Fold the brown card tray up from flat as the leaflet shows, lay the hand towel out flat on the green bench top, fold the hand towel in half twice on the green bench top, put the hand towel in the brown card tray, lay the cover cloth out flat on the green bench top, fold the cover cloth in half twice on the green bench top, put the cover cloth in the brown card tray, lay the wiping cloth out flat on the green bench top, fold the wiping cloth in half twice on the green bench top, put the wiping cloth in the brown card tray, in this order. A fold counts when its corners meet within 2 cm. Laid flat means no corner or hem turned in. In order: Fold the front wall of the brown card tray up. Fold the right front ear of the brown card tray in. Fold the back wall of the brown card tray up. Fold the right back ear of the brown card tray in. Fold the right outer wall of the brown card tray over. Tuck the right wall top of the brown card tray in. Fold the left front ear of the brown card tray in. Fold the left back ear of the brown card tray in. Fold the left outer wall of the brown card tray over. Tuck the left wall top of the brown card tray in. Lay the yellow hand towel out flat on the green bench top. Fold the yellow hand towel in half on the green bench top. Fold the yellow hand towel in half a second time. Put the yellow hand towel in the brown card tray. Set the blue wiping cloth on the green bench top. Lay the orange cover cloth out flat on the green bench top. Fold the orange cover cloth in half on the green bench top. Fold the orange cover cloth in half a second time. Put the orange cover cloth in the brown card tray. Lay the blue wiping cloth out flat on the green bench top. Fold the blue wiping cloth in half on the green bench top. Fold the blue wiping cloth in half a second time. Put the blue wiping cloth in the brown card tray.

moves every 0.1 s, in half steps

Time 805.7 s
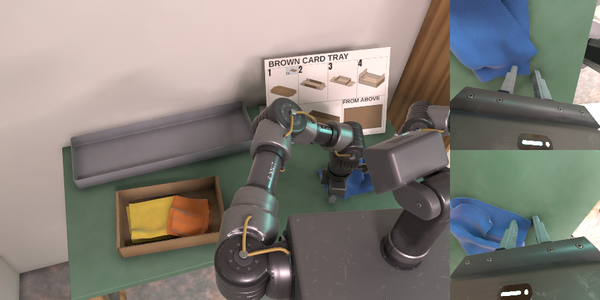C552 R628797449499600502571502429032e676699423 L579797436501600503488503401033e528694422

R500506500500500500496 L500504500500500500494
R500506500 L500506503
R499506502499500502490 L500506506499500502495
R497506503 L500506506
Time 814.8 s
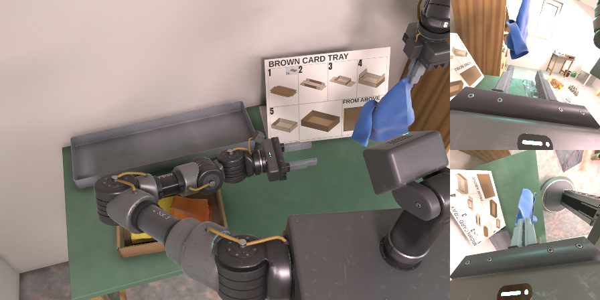C552 R608680444500600500526500403002e648611392 L555729427599493513513500401045e433716386

hold
hold
hold
hold
R499500502500506500500
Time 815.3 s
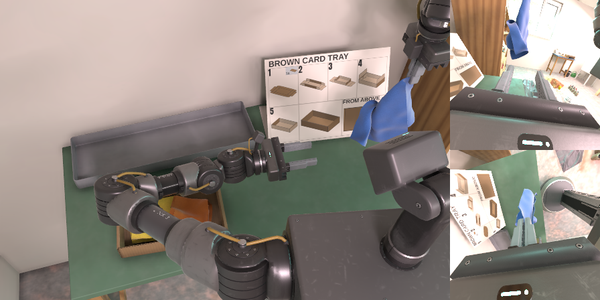C552 R608680444500600500526500403002e648611392 L555729427599493513513500401045e433716386

R497502503500512500500 L502500501499498502500
R496502505500514500500 L502500501500496503500
R496502505500514500500 L502500501500494503500
R496500505500516500500e490498499 L501500498499494504500
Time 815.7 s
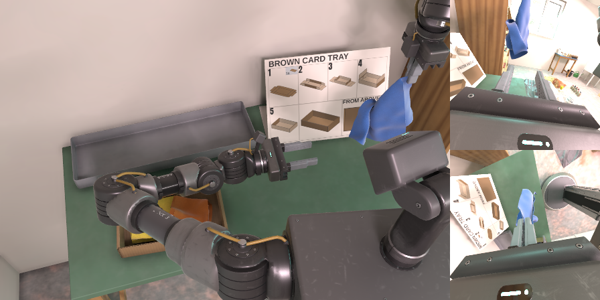C552 R607681444500600500516500401002e647612393 L555729428599495516516500401045e432716386

R497500503500518500500 L501500498497494503500
R497500503500518500500e490494494 L502500501499494504500
R496502505500518500500 L502502501499494504500
R495502506500522500500 L502502501499492504500
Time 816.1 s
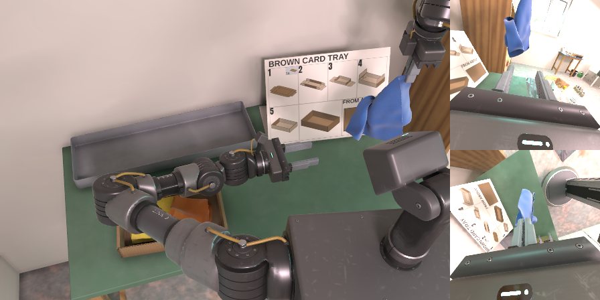C552 R606681445500600500503500400002e645611392 L555729428598498520520499402045e432715386

R493502508500524500500 L502502501499490504500
R493500508500526500500 L503500503499490504500
R493500508500526500500 L502500501499490504500
R493500508500528500500 L502500501499490504500
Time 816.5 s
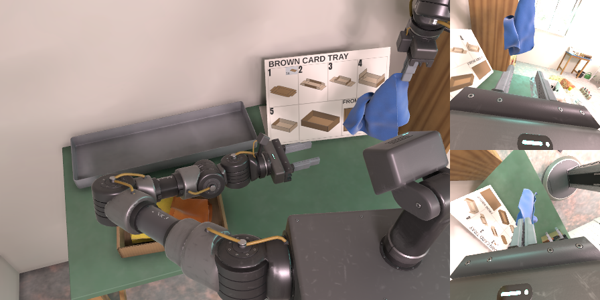C552 R605681447500600500485500401002e644613394 L556729428596501527527499404045e432715385

R491502508500530500500e487500502 L502500501497488503500
R491502508500534500500 L503500503497488503500
R491502508500534500500e487500502 L503500503499488504500
R492502509500536500500 L503500503499486504500
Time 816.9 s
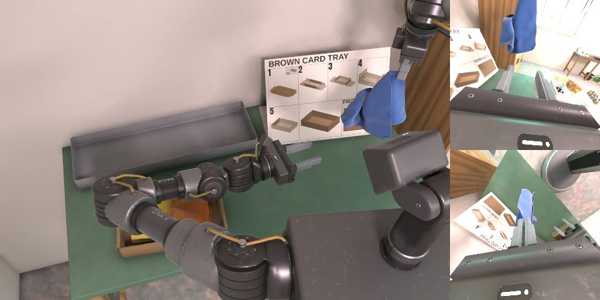C552 R603681449500600500463500407002e641613395 L556729429593504535535499406045e432716385

R492502512500538500500 L504500501500484503500
R491502511500538500500e488504505 L504500501500484503500
R489502509500538500500 L503500503500486503500
R489502509500540500500e487502502 L500500503499484502500
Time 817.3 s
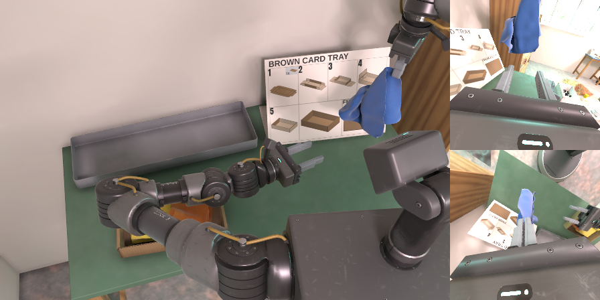C552 R601682451500600500439500421002e638614397 L557729429589506545545500411045e433718385

R489502509502540501500 L502500501500484500500
R491502511500540500500e486504504 L503500503500484500500
R491502511500538500500 L506502502502484501500
R491502511500538500500e483504504 L505500504503484500500
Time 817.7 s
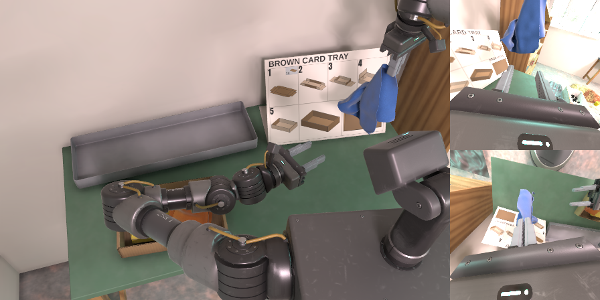C552 R599682453500600500420500440002e635615398 L557729430583506555555500417045e435723385

R491502511500538500500 L503500503501486498500
R492502509500536500500e486504504 L503500503501486498500
R492504509500534500500 L502500501503486497500
R492502509502534501500e489502504 L502500501503486497500
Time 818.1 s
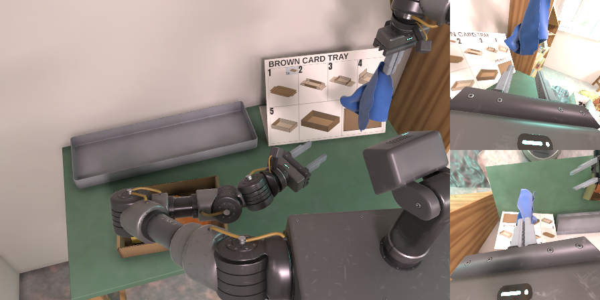C552 R597683455500600500407500463002e632616399 L558729430578504563563500422045e439730385

R492502509502532501500 L502500501503486497500
R492502506500530500500 L503500503503488497500e524536497
R493502508500528500500 L503500503503490497503
R493502508500526500500 L503500503503490497500
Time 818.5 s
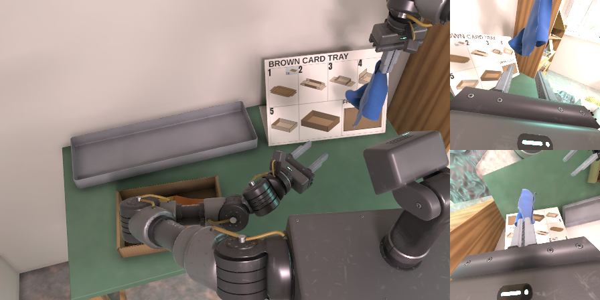C552 R596683457500600500402500483002e630617400 L558729431573501569569500427049e443737384

R493502508500524500500e487504502 L502502501503490497500
R495500506500522500500 L502500501503490497496
R496498505500520500500 L502500501501492498500
R496500505500520500500e492500501 L503500500501494498500
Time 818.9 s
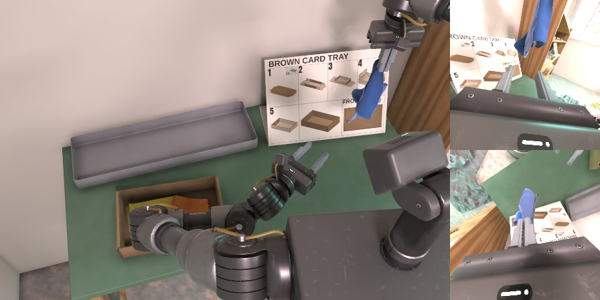C552 R595683458500600500400500498002e628618401 L559730431568500573573500432044e448745382

R496502505500518500500 L502500501503494497500
R496502505500516500500 L502502501503494497500
R495500503500514500500 L502502501501494498500
R495500503500514500500 L502498501501494498500
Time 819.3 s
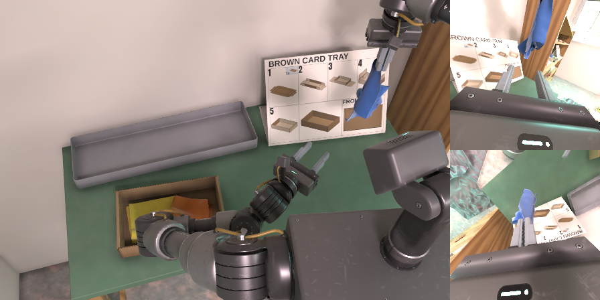C552 R594684459500600500400500508002e626618402 L559730431566498575575500434044e451749380

R497500503500514500500 L500500500503494497500
R497500503 L500500500
hold
hold
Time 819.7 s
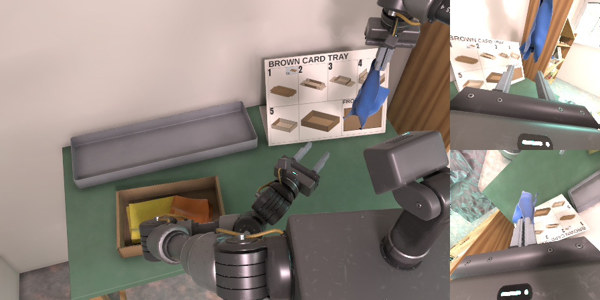C552 R593684459500600500401500514002e625619402 L559730432564496577577500436044e454753378

hold
R501500498
hold
hold
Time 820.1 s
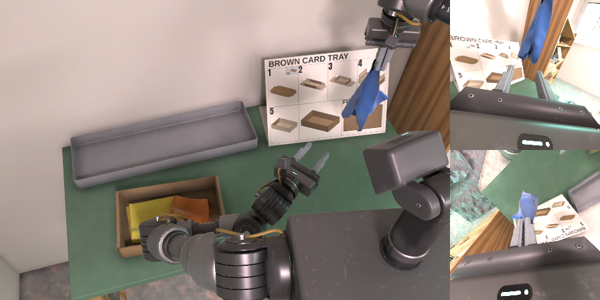C552 R593684459500600500401500514002e625619402 L559730432564496577577500436044e454753378

hold
hold
hold
hold
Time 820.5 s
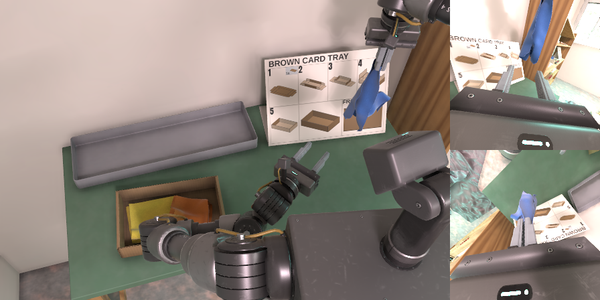C552 R593684459500600500401500514002e625619402 L559730432564496577577500436044e454753378

hold
hold
hold
hold
